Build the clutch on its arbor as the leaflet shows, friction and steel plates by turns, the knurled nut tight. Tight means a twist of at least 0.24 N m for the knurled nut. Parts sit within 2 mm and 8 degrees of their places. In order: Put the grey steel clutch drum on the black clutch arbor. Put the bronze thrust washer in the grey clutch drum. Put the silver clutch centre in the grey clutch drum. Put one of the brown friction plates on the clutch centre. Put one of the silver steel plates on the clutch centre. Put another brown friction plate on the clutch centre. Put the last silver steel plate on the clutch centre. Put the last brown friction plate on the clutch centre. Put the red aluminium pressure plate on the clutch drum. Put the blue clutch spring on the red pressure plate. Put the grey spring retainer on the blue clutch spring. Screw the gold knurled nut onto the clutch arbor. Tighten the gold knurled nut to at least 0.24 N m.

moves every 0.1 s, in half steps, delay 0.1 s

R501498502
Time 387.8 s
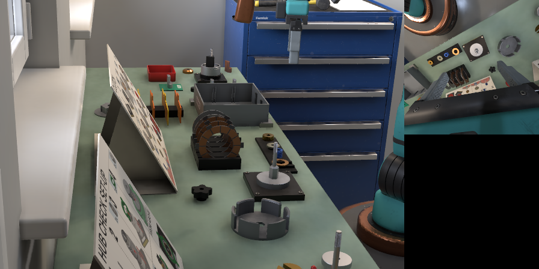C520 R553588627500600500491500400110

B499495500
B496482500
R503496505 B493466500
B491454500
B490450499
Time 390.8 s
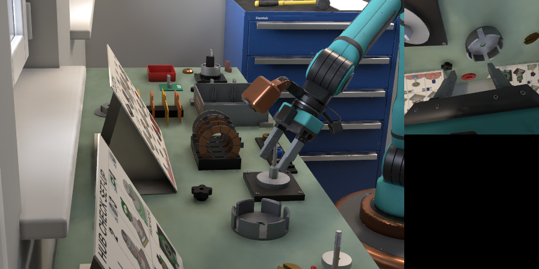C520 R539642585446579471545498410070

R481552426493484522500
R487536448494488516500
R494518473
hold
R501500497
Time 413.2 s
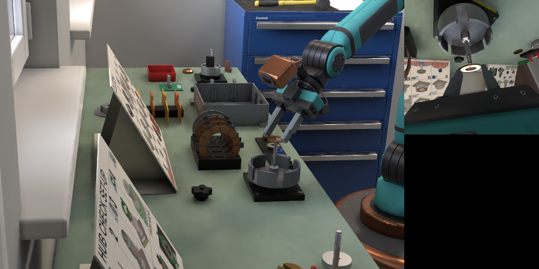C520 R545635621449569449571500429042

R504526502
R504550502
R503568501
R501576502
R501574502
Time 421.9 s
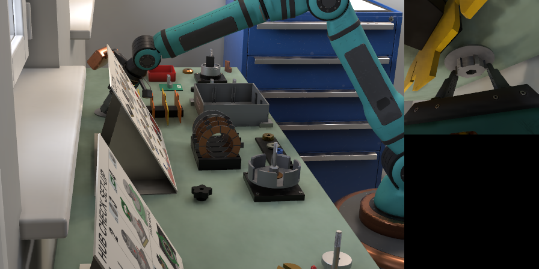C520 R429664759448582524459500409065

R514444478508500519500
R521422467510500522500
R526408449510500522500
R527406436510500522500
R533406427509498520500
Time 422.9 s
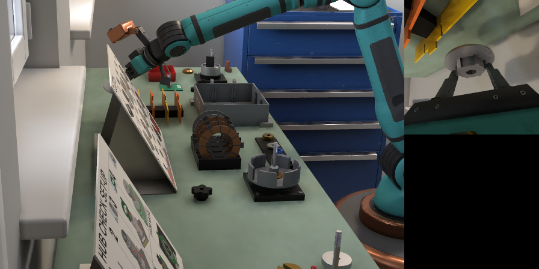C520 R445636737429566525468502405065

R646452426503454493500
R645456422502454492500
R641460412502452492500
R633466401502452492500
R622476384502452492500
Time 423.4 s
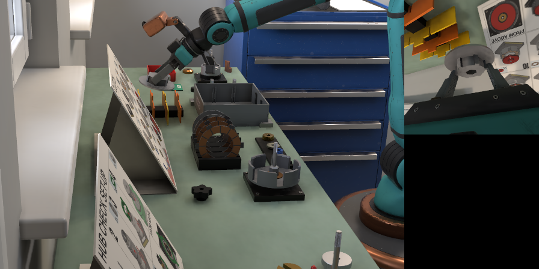C520 R473628721428569503500505400065

R612484372502452492500
R603492363502452492500
R599494357502452492500
R598496355502452492500
R597496353502452492500
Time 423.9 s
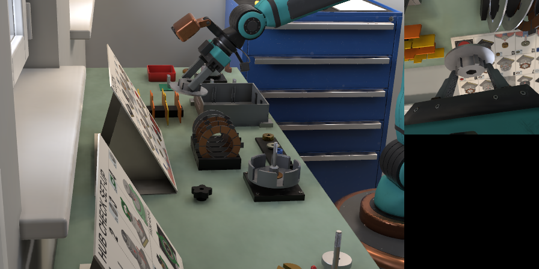C520 R495626694434573482532506406065

R597496353502452492500
R597494353503452493500
R598496355502452492500
R598496355502452492500
R598496355502452492500
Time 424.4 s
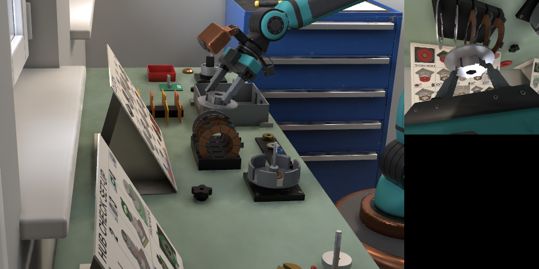C520 R515626664448577464562505421065

R600498355502452492500
R599502357502452492500
R598510359502452492500
R590516372502456492500
R580520386500460493500
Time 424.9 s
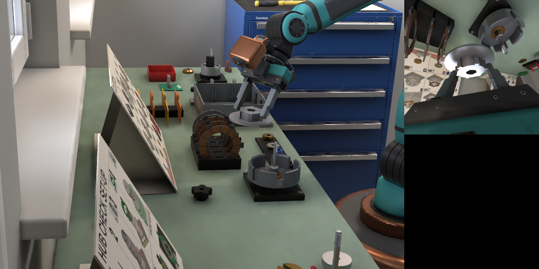C520 R535628635466581452584503446065

R563516414498470494500
R544510439499478496500
R524504467
R512498485
hold
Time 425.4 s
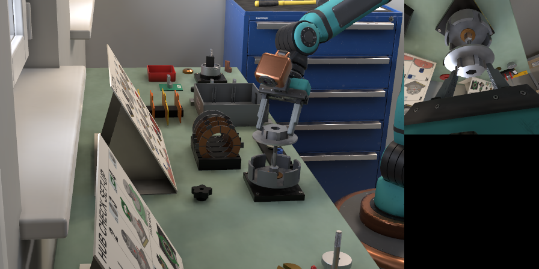C520 R545631620478582448592500462065

hold
hold
R502504503
R502518503
R502540503
R504556502
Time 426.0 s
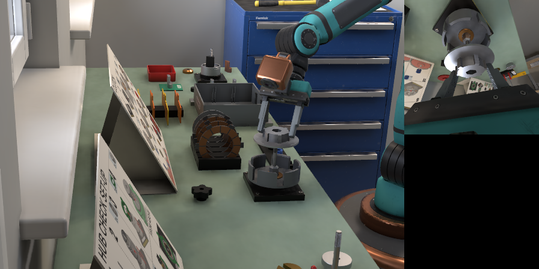C520 R545634620478582447593500462065

R504568502
R502568503
R502554503
R502540503
R502528503
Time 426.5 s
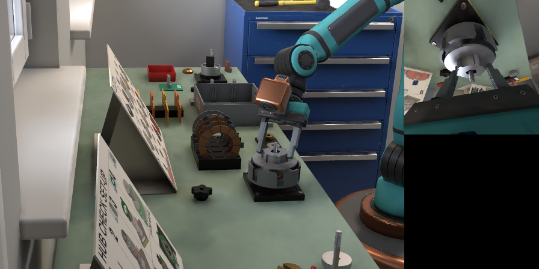C520 R545647620478582447593500462065

R504526502
R502524503
R504522502
hold
R501504502
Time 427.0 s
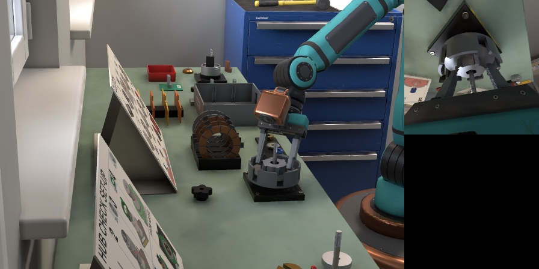C520 R545654620478582447593500462065

hold
hold
R501498502498500501510
R501498502498500501506
hold
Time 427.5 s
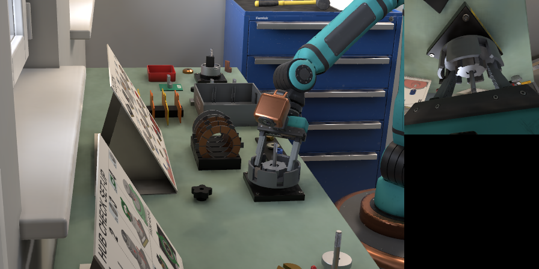C520 R545654620478582447592500462073

hold
hold
hold
R503484501
R504468502502500499500
R504448507505504497500
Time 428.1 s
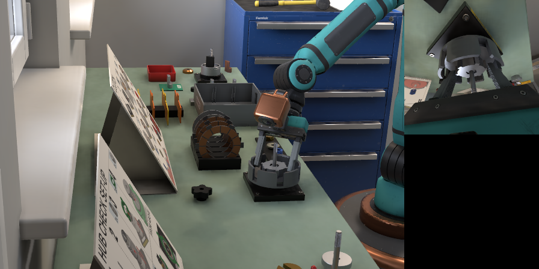C520 R545653620478582447593500462071

R506438513510508493500
R509444520517516486500
R512456528524522482500
R510468537528528481500
R509472542529532483500
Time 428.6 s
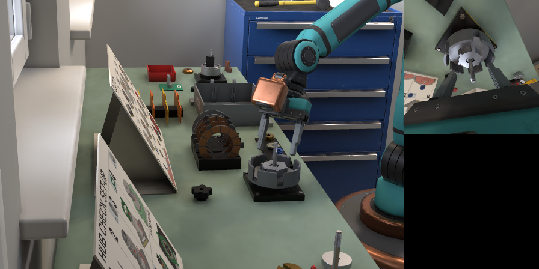C520 R547643624481589460588497452071

R501474548527536489500
R492474553521540495460
R482478556515542504460
R474482558509542511460
R470486559506542516471
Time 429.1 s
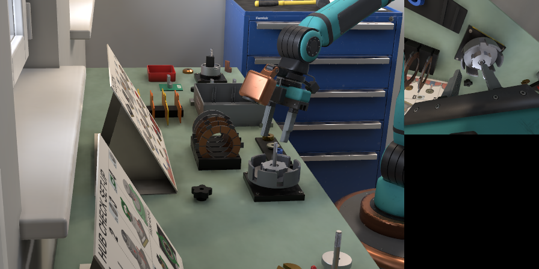C520 R544639634475594478571503430029

R466490557502540521500
R466492554498540526500
R469494550495538528500
R472498545491536530500
R475502541490532531500
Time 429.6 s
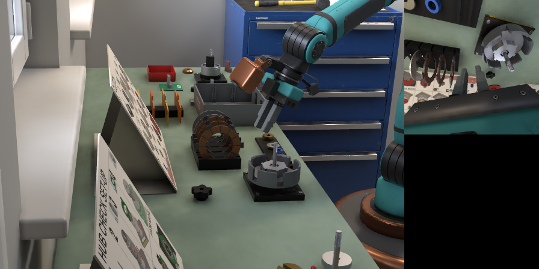C520 R537638645456589487547510412018

R477504534486528533500
R480504531483526536500
R483508526481524537500
R487510523480522538500
R490510521480520538500
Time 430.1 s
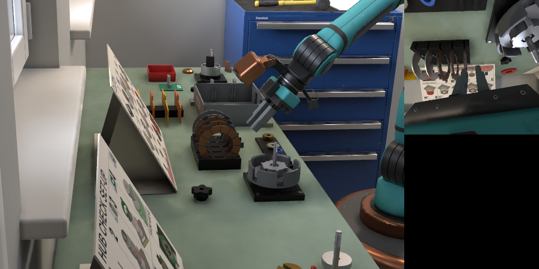C520 R533640651433574488527509404018

R492510520480520538500
R492508517482518534500
R493506514483514528500
R497502509489510519500
R499500506
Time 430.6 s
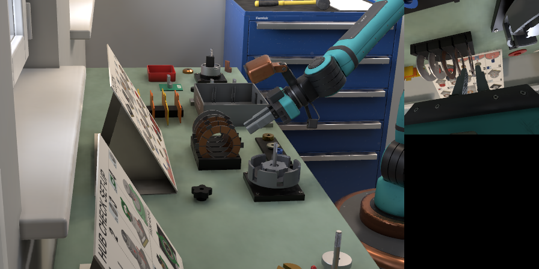C520 R531642655418556489514501401018

hold
R501498502498500501500
hold
hold
R501496502
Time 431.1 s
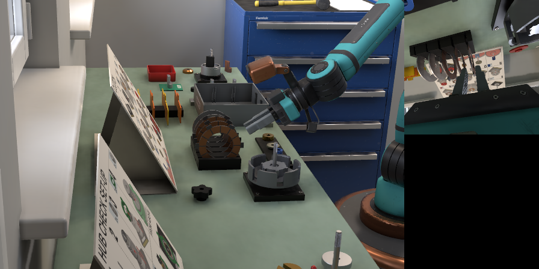C520 R531642655417554489513500401018

R496500501
R484508498
R473516499
R464522497
R464520497
R469518497
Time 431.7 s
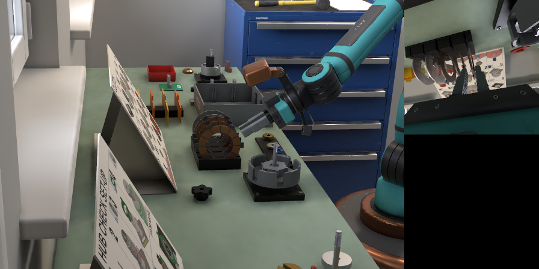C520 R526645654417554488514500401018

R477512498
hold
hold
hold
hold
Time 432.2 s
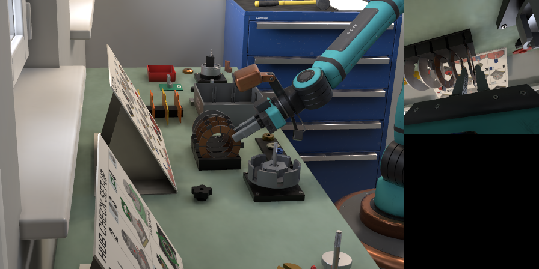C520 R522647654417554489513500401018

R503498501500500500482
hold
hold
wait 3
R501482502
R503464501501500502500
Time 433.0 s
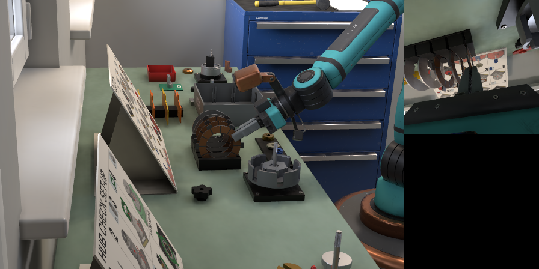C520 R522647653417554489513500401003

R508438497507498503500
R515424490516494506500
R529432478534486511500
R541454465549478515500
R552474455561474519500
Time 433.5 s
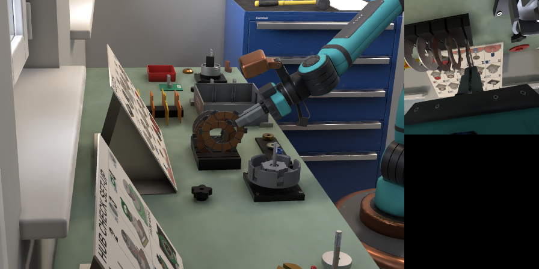C520 R526635650415552492519516403003

R556480450566472519500
R556482450567472520500
R557482452567472520500
R556484450567472520500
R558482449568472519500
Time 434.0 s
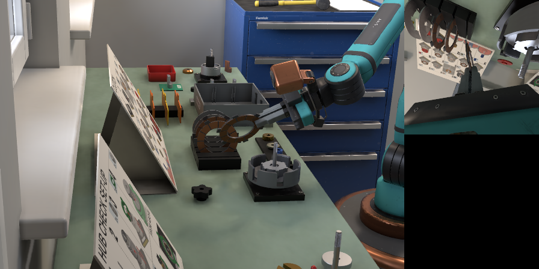C520 R537632640409541496531561427003

R558482449568472519500
R558482449568472519500
R558482449567472520500
R556484448567472520500
R555498449564472520500
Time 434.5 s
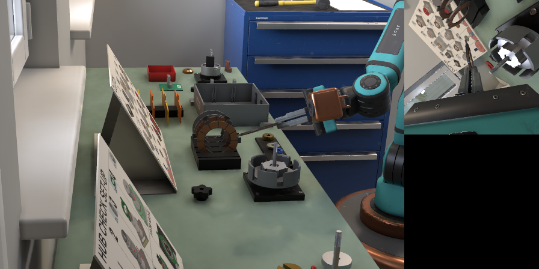C520 R549629629405530495530591472003

R551518454557476517500
R536548468541482511500
R521570481523490506500
R508572494
R504560499
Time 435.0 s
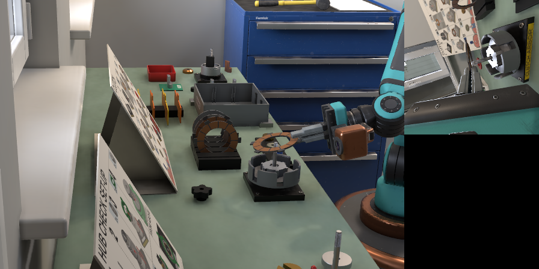C520 R555639623403524491524597502003

R502536503
hold
R501502502
hold
hold
hold
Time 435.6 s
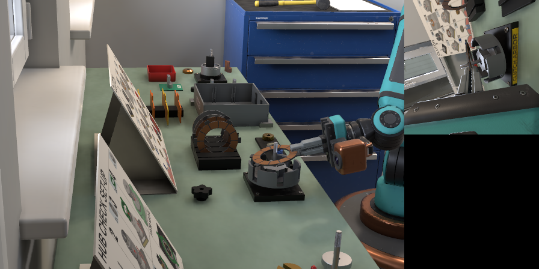C520 R555644623403525491524597502003

R503504501
R501510502
R501516502
R501518502
R501518502
R503516501
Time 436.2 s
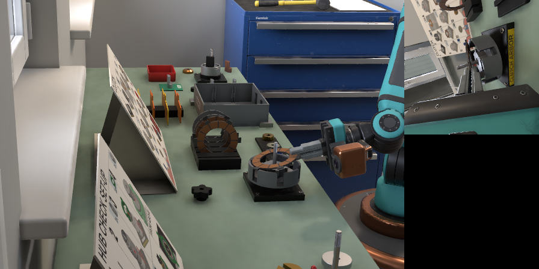C520 R555647623403525491525597502003

R503510501
hold
hold
hold
R501496502500500500510
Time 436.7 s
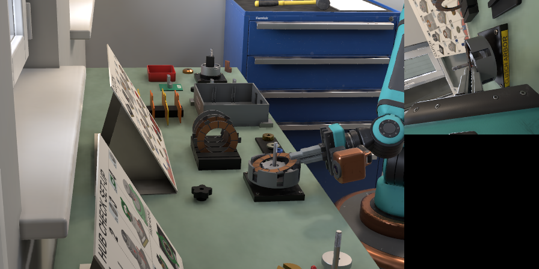C520 R555649623403525491524597502003

R501496502500500500505
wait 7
R502498503
hold
hold
R518494505
R531490506
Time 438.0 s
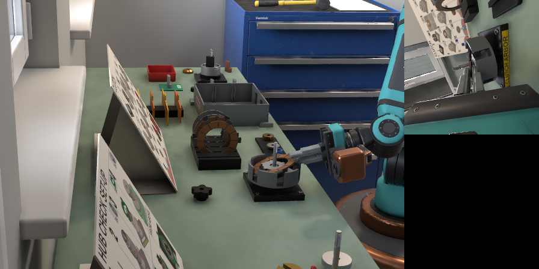C520 R555649623403525491524597502006

R547478509496500501500
R553466515489504498500
R528454532471512493500
R497452550453518488511
R464464572439524485500
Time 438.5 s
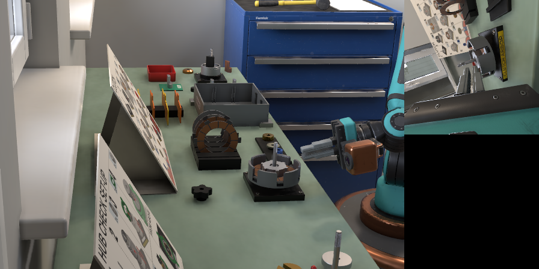C520 R562643626404526492526596493006

R449480589434526484500
R442496599433526482500
R439502603433526482500
R439506606433526482500
R439506606433526482500
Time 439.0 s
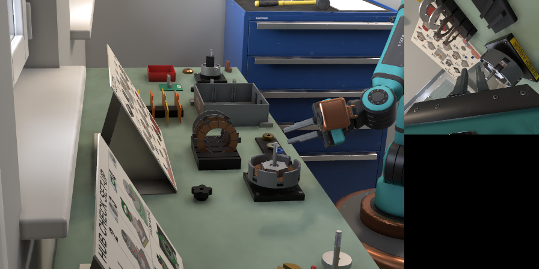C520 R551641644406535495532578446017

R439506606433526482500
R439506606433526482500
R438506605433528482500
R439506603433528482500
R442504599436526483500
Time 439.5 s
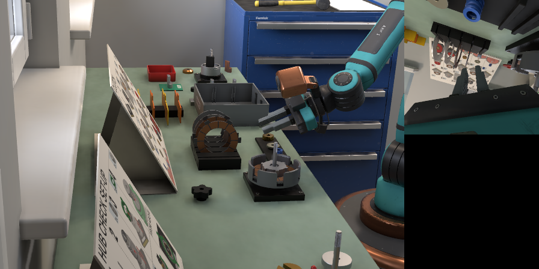C520 R538643665411544493526538411017

R448504591441524484500
R457502572453518488500
R470502552467514491500
R484500530482508495500
R493498514
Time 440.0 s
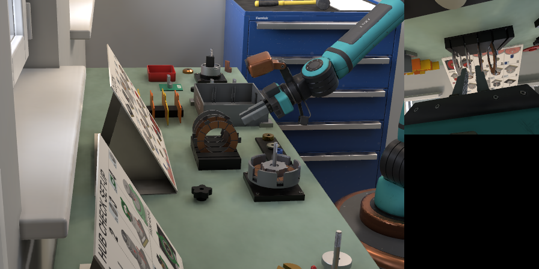C520 R528644681414550488515502401017

hold
hold
hold
hold
R490504499
R477510498
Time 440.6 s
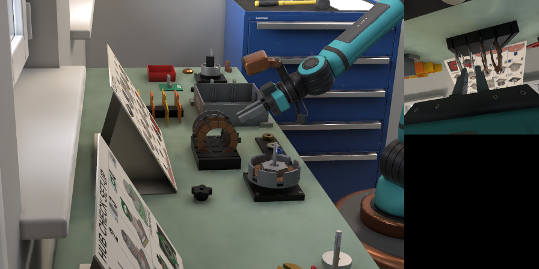C520 R527644682414550488513500401017

R466518496
R462520494
R466518496
R472516497
R483508500
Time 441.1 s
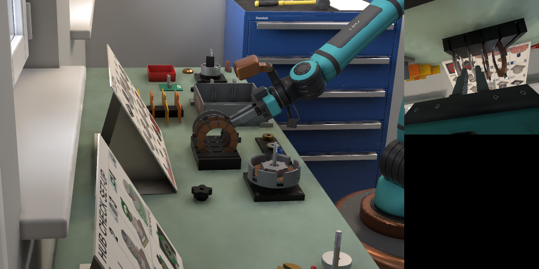C520 R521648681415551488513500401017

hold
hold
hold
R503496501498500501482
hold
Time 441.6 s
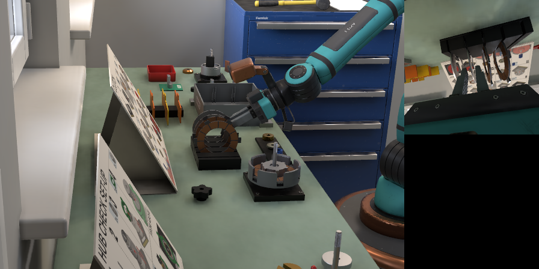C520 R519649681414550488513500401015

hold
R501498502
hold
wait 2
R501482502
R503464501503500501500
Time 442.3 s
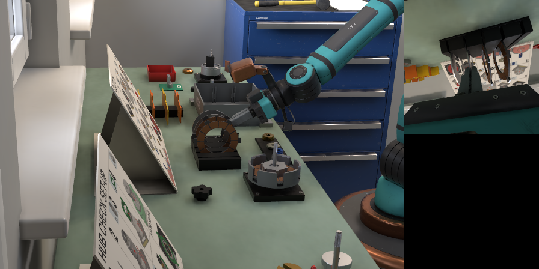C520 R519649680414550488513499401002

R503432498505498504500
R507406496512494507500
R510388486526482514500
R516378477541472521500
R523384466551466526500
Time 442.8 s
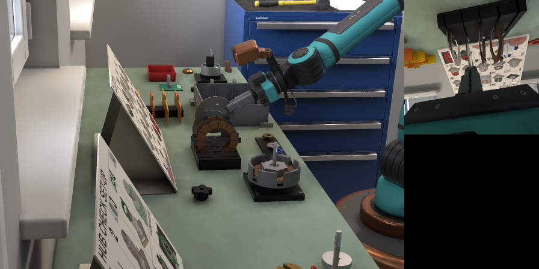C520 R520631679413547488521513403002

R527396458556464530500
R536424447558462529500
R545450434559462530500
R555480420558462529500
R561502408558462529500
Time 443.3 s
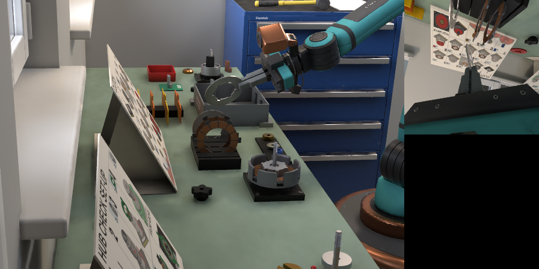C520 R527617667408535481537556425002

R566518400558462529500
R569524398558460529500
R570526395558460529500
R571528397558460529500
R572528396558460529500
